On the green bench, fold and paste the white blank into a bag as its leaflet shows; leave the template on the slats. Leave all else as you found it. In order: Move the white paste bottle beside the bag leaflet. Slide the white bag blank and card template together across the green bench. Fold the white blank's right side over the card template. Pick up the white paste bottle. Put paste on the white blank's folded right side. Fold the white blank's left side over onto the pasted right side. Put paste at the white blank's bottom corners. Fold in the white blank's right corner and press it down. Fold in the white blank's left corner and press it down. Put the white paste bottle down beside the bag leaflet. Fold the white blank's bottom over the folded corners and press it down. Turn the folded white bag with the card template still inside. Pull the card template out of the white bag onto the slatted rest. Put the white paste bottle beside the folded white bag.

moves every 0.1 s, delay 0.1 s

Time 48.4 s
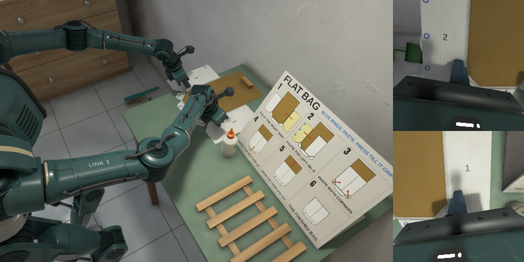C552 R521710424536590525562496421000e477643341 L491706468539591513538497408000e399645463

R484512491 L484513490
R484513491 L484513491
R484513491 L484513491
R484513490 L484514490
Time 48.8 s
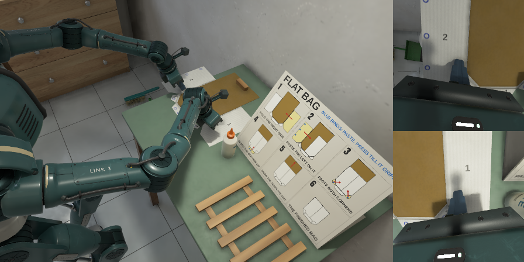C552 R516710421536590525562496421000e480644335 L486706465539591513538497408000e394646466

R484513490 L484514490
R484513490 L484513490
R484513490 L484513490
R483513490 L484513490
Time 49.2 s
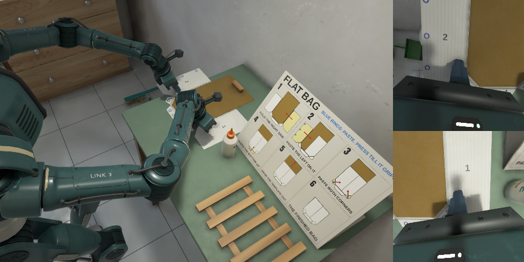C552 R511710418536590525562497421000e482644329 L481706462540591513538497408000e388646469

R483513490 L484512490
R483513490 L483512490
R484513490 L484513490
R484513490 L484513490
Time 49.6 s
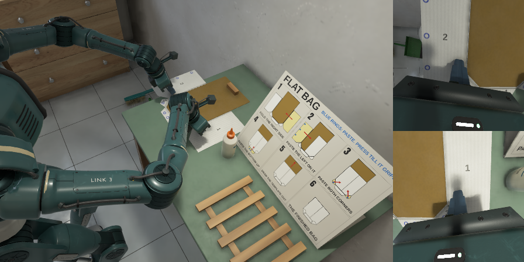C552 R505710415537590525562497421000e482645325 L476706458539591513538497408000e384647471

R484513490 L484513490
R484513490 L483513490
R483512490 L483513490
R483512490 L484513490
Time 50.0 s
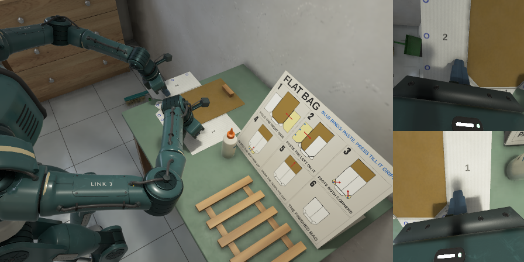C552 R501710412537590525562497421000e483645322 L471706456540591513538497408000e381647472

R484512490 L484513490
R484512490 L483512490
R484512490 L483512490
R484512490 L483512490
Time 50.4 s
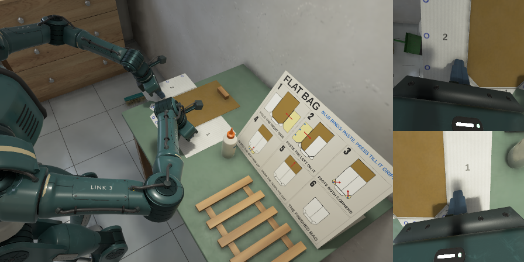C552 R496710409537590525562497421000e483646319 L466706453539591513538497408000e378647474

R483512490 L484512490
R483512490 L484512490
R484512490 L483513490
R484511490 L483512490
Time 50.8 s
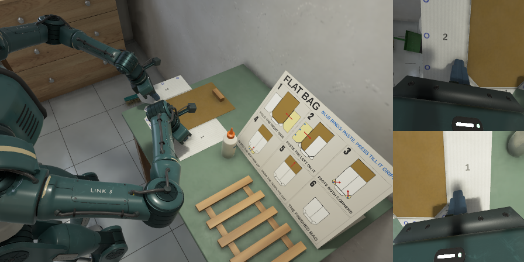C552 R491710406537590525562497421000e483647316 L461706450539591513538497408000e374647475

R483511490 L483512490
R484511490 L483512490
R484511490 L483512490
R484512490 L483512490
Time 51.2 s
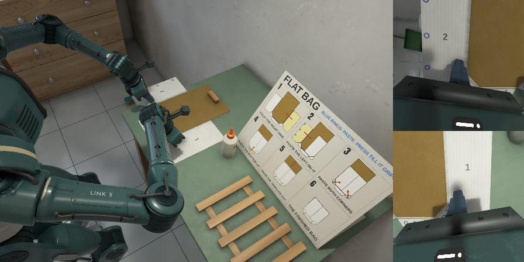C552 R486710403536590525562497421000e483647314 L456706447540591513538497408000e371648476

R483512490 L483512490
R483512490 L483512490
R484512490 L483512490
R483511489 L483512490
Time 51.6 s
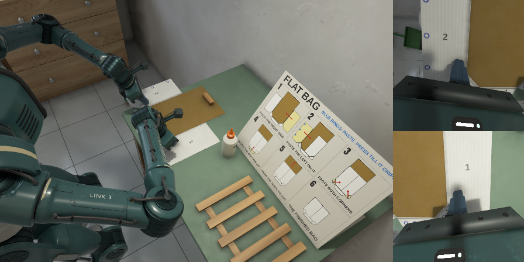C552 R481710400537590525562497421000e483648312 L451706444539591513538497408000e368648476

R484511489 L483512489
R484511489 L484512489
R486512489 L486512489
R488512489 L487512489
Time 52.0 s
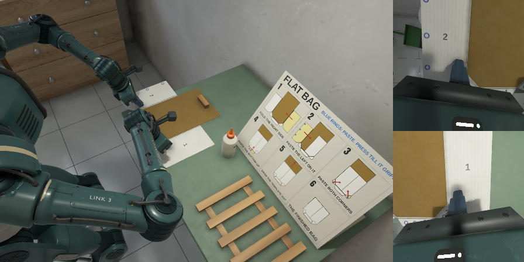C552 R476710397536590525562497421000e483649310 L447706441539591513538497408000e365648477

R489512487 L488512487
R491511486 L490511486
R494511486 L493511485
R496511485 L495511485
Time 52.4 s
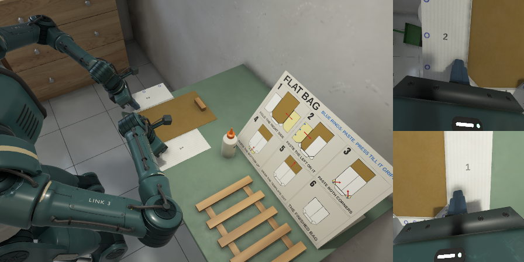C552 R473710393536590525562497422000e483649307 L444706437539591514538497408000e365649477

R499511484 L497511483
R501511483 L499511483
R504511483 L502511482
R506511483 L504511482
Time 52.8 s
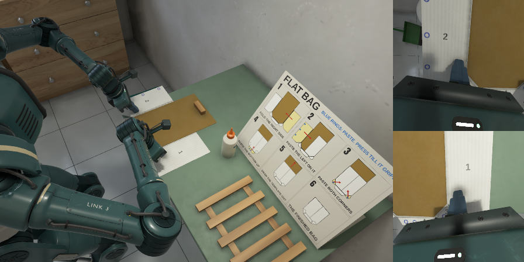C552 R472710389535590526562498422000e483649303 L444706433538591514538498408000e367650475

R507510482 L505510481
R508510482 L505510482
R508510483 L506509482
R508510483 L506509482
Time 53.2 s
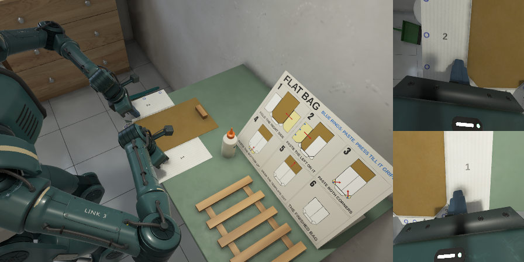C552 R475710383535590525562498422000e482647296 L446706427538592514538498408000e372652473

R508510483 L506509482
R508510483 L506509482
R508511483498501501500 L506509483498501501500
R508511484 L506509484
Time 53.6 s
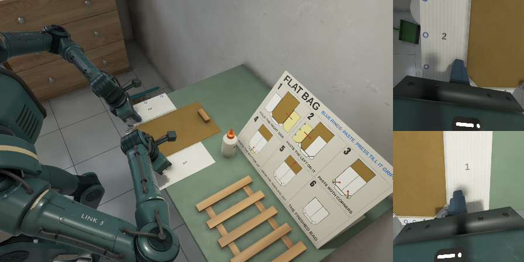C552 R477710378535590525562498422000e482645291 L448706422538592514538498408000e377654471

R507510485 L505509486
R506510488 L504509489
R504510491 L502509492
hold
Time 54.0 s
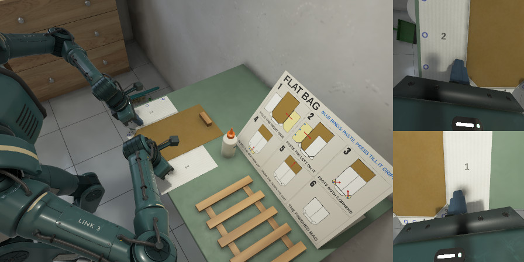C552 R479710374535590525562498422000e481644286 L450706418538592513538498408000e381655468

hold
hold
R500507498 L500507497
R498503499 L500505498
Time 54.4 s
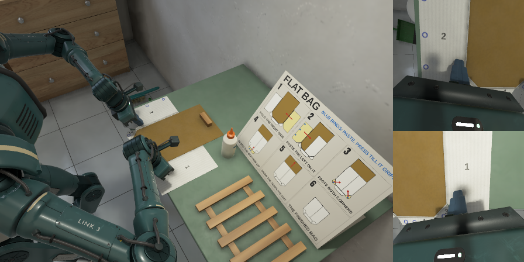C552 R479710374535590525562498422000e481644286 L450706418538592513538497408000e381655468

R496494497500500499500 L500505499
R494487492502498498500
R492489483506494494500
R488499475510491491500
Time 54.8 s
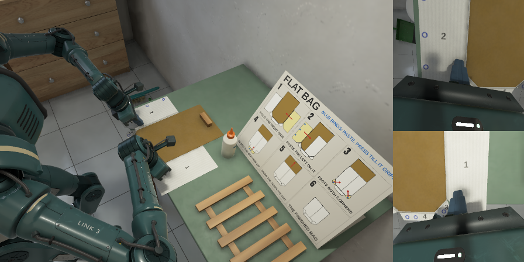C552 R477707371537589527563497423000e481643284 L450706418537592512538497407000e381655468

R485505471512490490500
R485506471513490490500
R486506472512490490500 L500505499
R487507475511491491500
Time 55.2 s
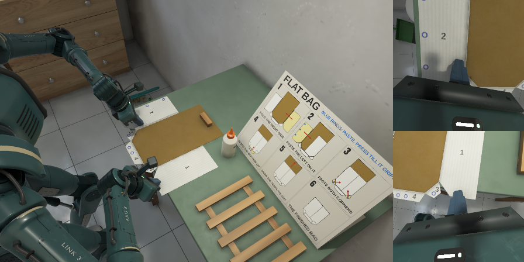C552 R471708360544577547574500432000e472641265 L450706418537592512538497407000e381655468

R491514483507493493500
R497521492504496496500
R504521501
R509516506
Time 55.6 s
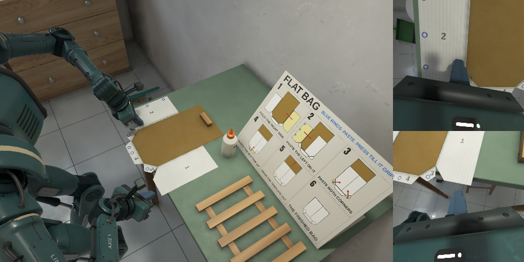C552 R468714354545568558579499439000e464639255 L450706418537592512538497407000e381655468

R512508509
R511499510
R508487508
R503476507
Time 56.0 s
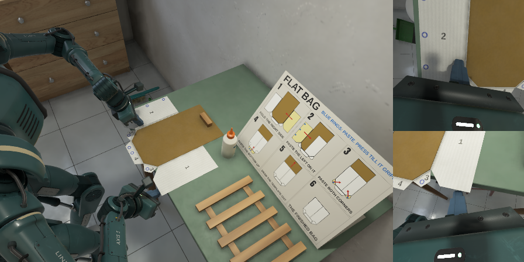C552 R472715358545568558579499439000e466641258 L450706418537592512538497407000e381655468

R500466511
R497462516
R494464523
R491470530
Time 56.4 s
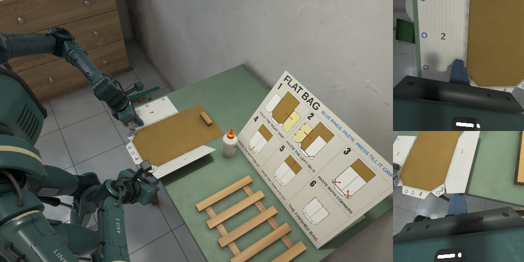C552 R471701363545568558579499439000e468638259 L450706418538592512538497407000e381655468

R487481536e522515540
R483491539e522520549
R482503539
R484514538
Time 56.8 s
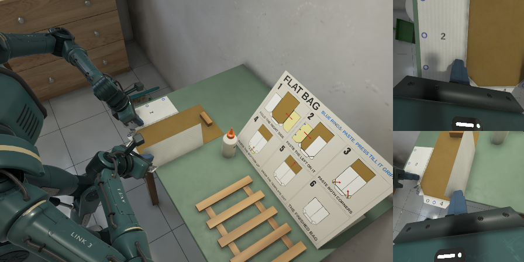C552 R465694378545568558579499439000e476644274 L450706418538592512538497407000e381655468

R487523532
R490529523
R494528514
R497523508
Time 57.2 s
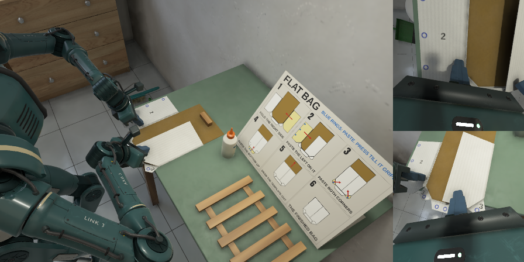C552 R460704390546568557579499439000e478655291 L450706418538592512538497407000e381655468

R499513503
hold
hold
L503496496500503499500
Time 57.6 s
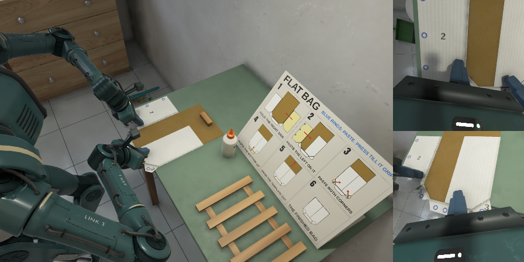C552 R460708392546567558579499439000e476658293 L450706418538592512538497407000e381655468

L508487492500507497500
L521487483500516490500
L532493473501524484500
L537498468501528481500
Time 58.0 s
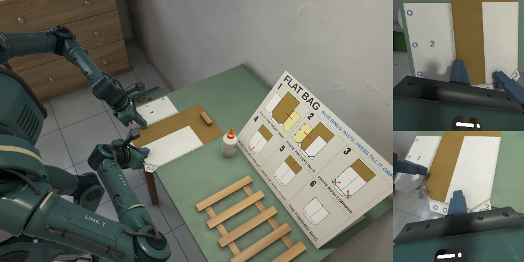C552 R460708392546567558579499439000e476658293 L457702411551586503516494402000e383654468

L537498467501528480500
L530499472501524483500
R501500498499500500540 L522502478501519487500
R509487487500500500540 L514507489500511493500
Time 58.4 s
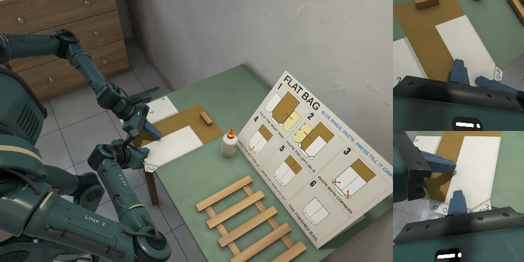C552 R460708392546567558579499439000e476658293 L468702400567573485483495402000e385655466

R519473476501500500540 L506511496500504497500
R530466477504502497540 L502508498
R540469483508505493540
R553475490512507489540
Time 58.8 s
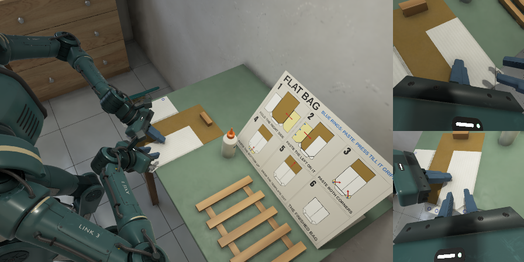C552 R472696383551562560577499436035e477647279 L470705399569570481477497403000e386657465

R564478495516509486540
R570477497518511484536
R571476497519511484500
R565482499517509485500
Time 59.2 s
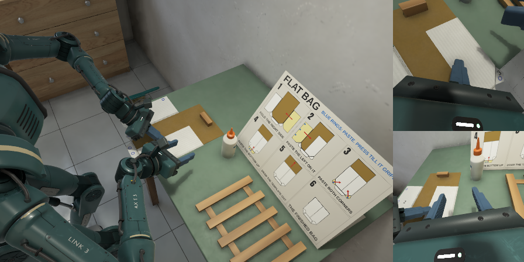C552 R501685381570533563567500425071e474645270 L470705399569570481477497403000e386657465

R553491502513507488500
R532501504507505493500
R514507504503502498500
R503507502
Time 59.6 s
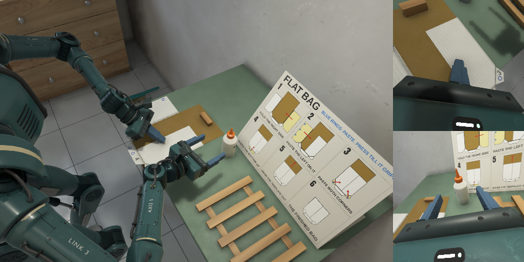C552 R517684382578517561561502421080e473649272 L470705399569570481477497403000e386657465

R500503501
hold
hold
R511511509e505503512
R522521518
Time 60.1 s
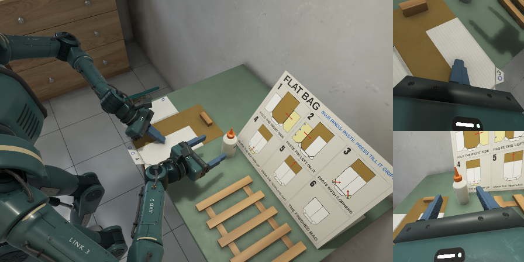C552 R517685382577517561561503421080e474650275 L470705399569570481477497403000e386657465

R527524522
R526522521500500500486
R524517520
R522512519
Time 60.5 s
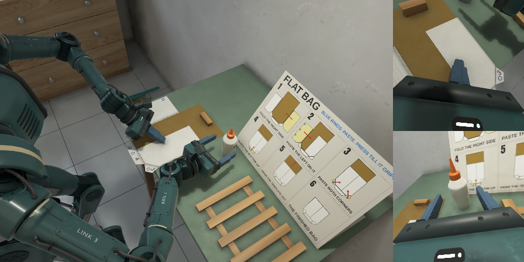C552 R527694390577517561561503421078e476654283 L470705399569570481477497403000e386657465

R517507515
R512505511
hold
R502501501
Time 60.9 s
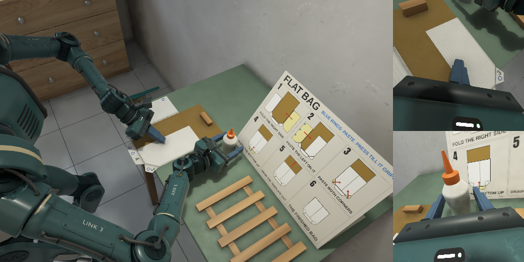C552 R535697397578517561561503421066e477657292 L470705399569570481477497403000e386657465

R500500500
R500500500500500500460
R500500500500500500460
R500500500500500500460
R500500500500500500460
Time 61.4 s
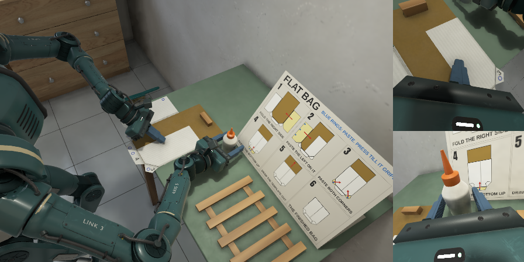C552 R535697397577517561561503421057e477657292 L470705399569570481477497403000e386657465

R500500500500500500460
R500500500500500500490
R500500500500500500490
R500500500500500500490
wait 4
R499481500 L498488504
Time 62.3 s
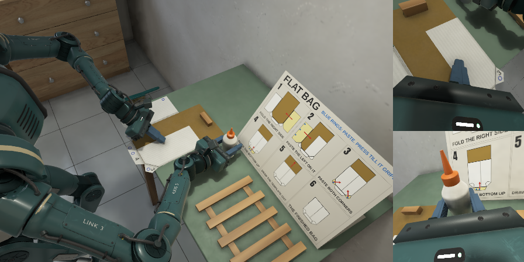C552 R535697397578517561561503421045e477657292 L470705399569570481477497403000e386657465

R498463501500500501500 L494476510500498501500
R493459505503500506500 L483476524500494500500
R485468510506500513500 L470488537500490500500
R473477517510500522500 L464494545500489500500
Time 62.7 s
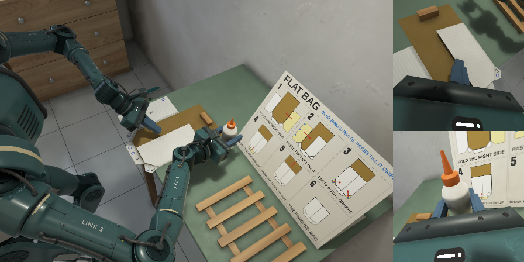C552 R533684399576520561561509421045e479651289 L465697405570570485482497402000e382653469

R463484524514500530500 L462496547500489500500
R457489528516499535500e505493511 L461499546500489500500
R455491530517499537500e504497513 L460500545500489500500
R455492531517500538500e503501515 L458503543500490500500
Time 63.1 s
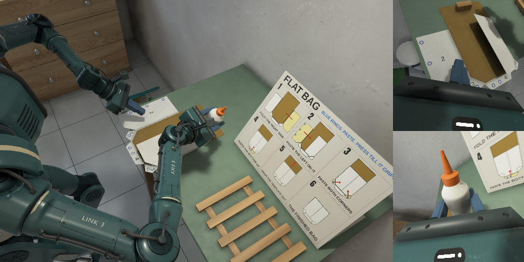C552 R517677409563538568548550428045e482647292 L449696425571570496498496400000e361648477

R455492532517501538500 L455505541500491500500
R456493531516502537500 L453506540500492500500
R456496529516504537500 L452506538500492500500
R456498528515507536500 L452506537500492500500
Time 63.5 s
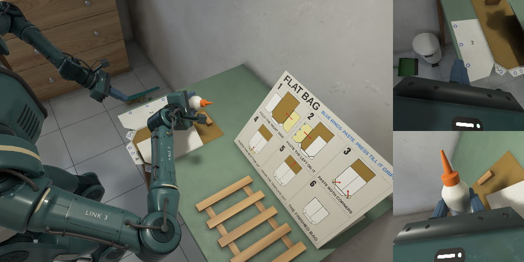C552 R498674423540548578508583444045e482649299 L430698442571570506512496401000e337639480

R456500528513510536500 L455506535500493500500
R457503528512513536500 L471503522
R458507528510515536500 L489501508
R459511527508517536500
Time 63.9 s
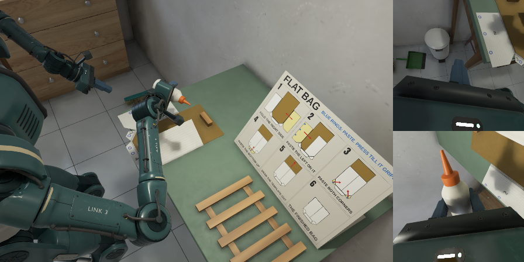C552 R480675435526550582455582464045e475662310 L415699454571570511519496402000e319626476

R460512526507519536500
R461513526506520536500
R462514527505520536500
R461515528505520536500
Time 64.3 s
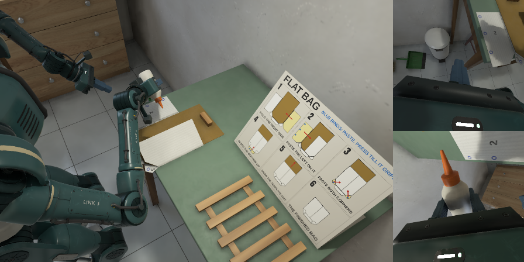C552 R464681446521555581412547490045e458678325 L415700454571570511519496402000e319626476

R460516527505519535500
R464520522505517530500e453511521
R471524515504513523500e471506511
R484525507502507513500e488504500
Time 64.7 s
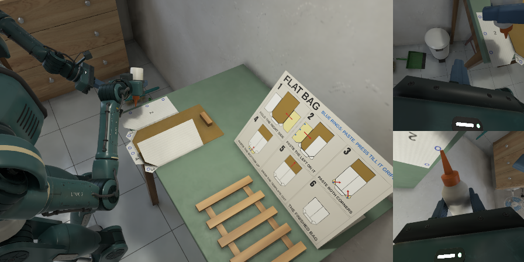C552 R447691456515557580402498520045e434686339 L415699454571570511519496402000e319626476

R495523501
R500514498
hold
hold
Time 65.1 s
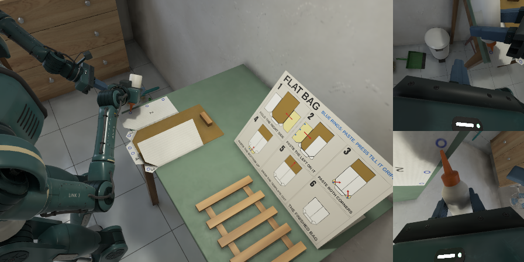C552 R446698457514558580403494521045e433687338 L415700454571570511519496402000e319626476

hold
R499502501
R498504502
R497505501
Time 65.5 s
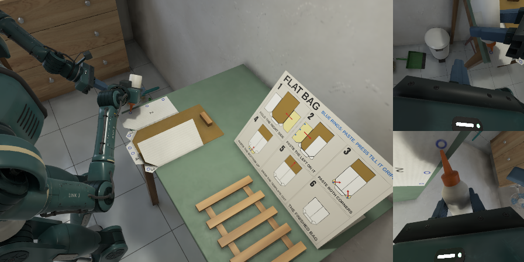C552 R446698457514558580402494521045e433687338 L415700454571570511519496402000e319626476

R498505500e506499498
Re507499497
R501503499
hold
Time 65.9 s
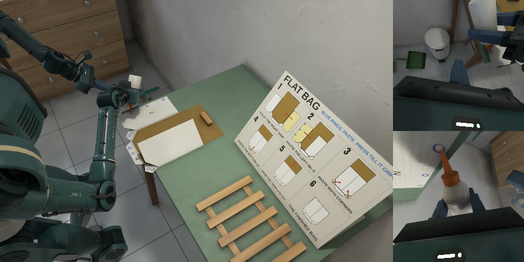C552 R445699457514558580402494521045e434686338 L415700454571570511519496402000e319626476

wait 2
R506496502
R514490507
R525490516501499500500
R533496520
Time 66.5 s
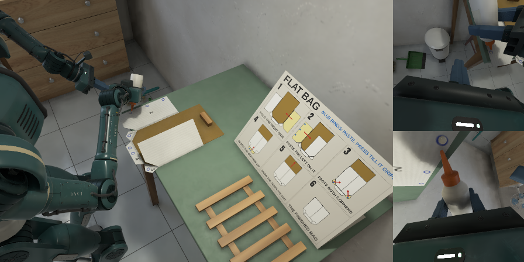C552 R449697459514558580402494521045e438684341 L415700454571570511519496402000e319626476

R530503517
R520506512
R510508506
R503506502
